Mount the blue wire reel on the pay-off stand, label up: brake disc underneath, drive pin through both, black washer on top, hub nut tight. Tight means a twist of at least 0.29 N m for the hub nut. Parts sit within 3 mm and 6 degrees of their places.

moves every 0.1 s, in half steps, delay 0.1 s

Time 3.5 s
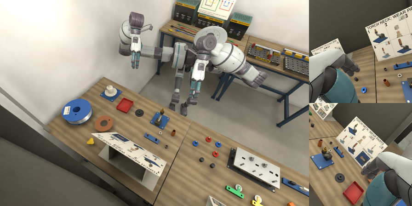C553 R479663465500600500488500401119t521487652i530630654m506630655e445697552 L566657399500600500512500599119t521513652i530370654m506370654e673653421

hold
B502502497
B509507488
B519515475
B528522463
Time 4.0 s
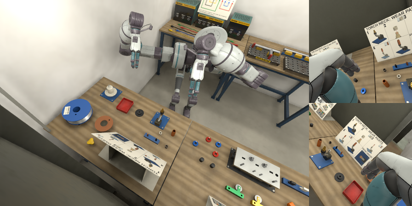C553 R478663467500600500486500401119t521487652i530630654m506630655e445697552 L564657399500600500514500599119t521513652i530370654m506370654e672653419

B535527453
B541531447
B544533443
B544533442
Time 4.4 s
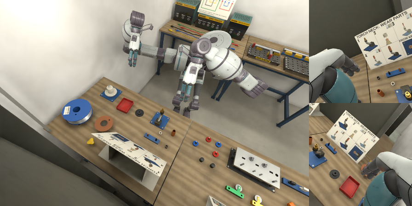C553 R476663470500600500473500404119t521487652i530630654m506630655e454697559 L552657391500600500527500596119t521513652i530370654m506370654e662653400

B541531444
B537528450
B531523459
B522517470
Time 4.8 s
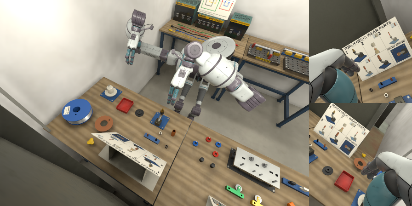C553 R473663474500600500459500409119t521487652i530630654m506630655e465697567 L537657385500600500541500591119t521513652i530370654m506370654e646653376

B512510483
hold
hold
hold
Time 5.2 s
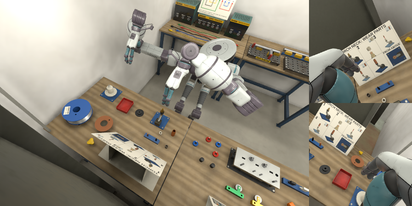C553 R473663476500600500455500411119t521487652i530630654m506630655e470697569 L532657384500600500545500589119t521513652i530370654m506370654e639653368

hold
hold
hold
hold
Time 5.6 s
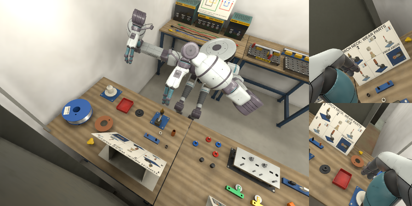C553 R473663476500600500455500411119t521487652i530630654m506630655e470697569 L532657384500600500545500589119t521513652i530370654m506370654e640653369

hold
hold
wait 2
R500496500 L500496500
R501486502e501488502 L501486502e504482505
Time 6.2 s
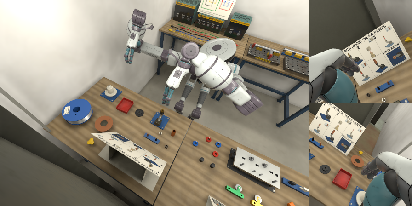C553 R473663476500600500455500411119t521487652i530630654m506630655e470697569 L532657384500600500545500589119t521513652i530370654m506370654e640653369

R502476504e503476505 L502474504e508466507
R502466504e503466507 L502464504e511456510
R503462501e503458507 L503460501e510454511
R500454500e506450508 L502454499e508452512
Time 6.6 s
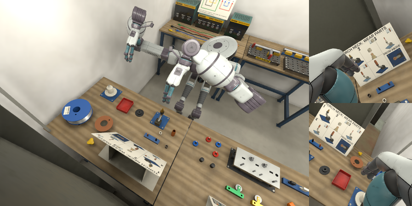C553 R473659477500600500455500411119t521487652i530630654m506630655e470692570 L532652385500600500545500589119t521513652i530370654m506370654e641647370

R500450500e506446508 L500448500e508446512
R500450500498500501500e504446509 L501450502498500501500e508446512
R501452502e504448509 L501452502e507448510
R501450502e507446510 L500452500e507448510
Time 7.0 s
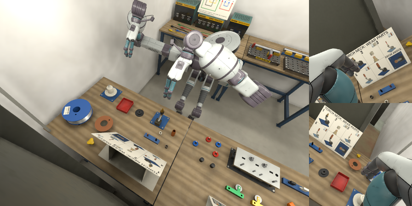C553 R473649477500600500455500411119t521487652i530630654m506630655e471682572 L532642385500600500545500589119t521513652i530370654m506370654e642637373

R500452500e506448508 L499454498e507450510
R499458498e503452507 L499458498e506454508
R499460498e503452507 L500456500e506454508
R500454500e503450507 L500454500e506452508
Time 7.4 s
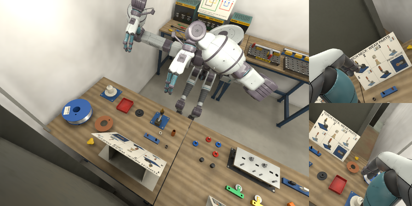C553 R473639477500600499455499411119t521487652i530630654m506630655e472671573 L532633385500600499545501589119t521513652i530370654m506370654e643627375

R501452502e505448506 L500450500e504450509
R500452500e506446508 L500450500e504450509
R500454500e506450508 L500454500e506452508
R500456500e503452507 L500458500e506454508
